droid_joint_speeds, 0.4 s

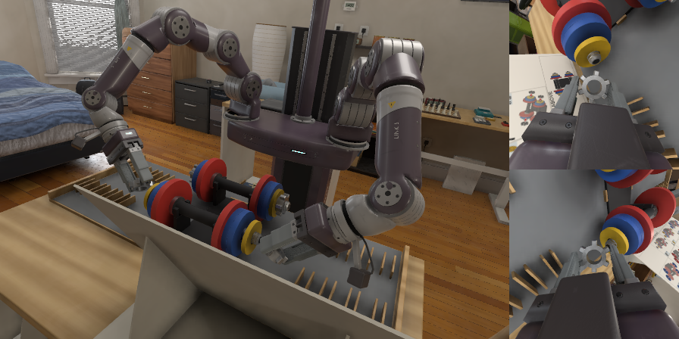R joints 21 39 23 78 -129 -61 -50, 521 -199 91, 14 67 -73, 3 73 68, 55. L joints 19 52 9 75 -128 -66 -10, 557 188 90, 12 -72 -68, -61 49 -62, 52. Torso joints 628. Base. Camera 979 330 455, -81 -39 -43, -47 88 9

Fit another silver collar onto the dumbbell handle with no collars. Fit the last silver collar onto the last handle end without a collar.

[0.09, 0.15, 0.12, -0.26, 0.20, -0.33, -1.56, 0.52, 0.08, 0.29, -0.01, -0.38, 0.01, -0.55, -1.31, 0.55, 0.000, 0.000, 0.000, 0.000]
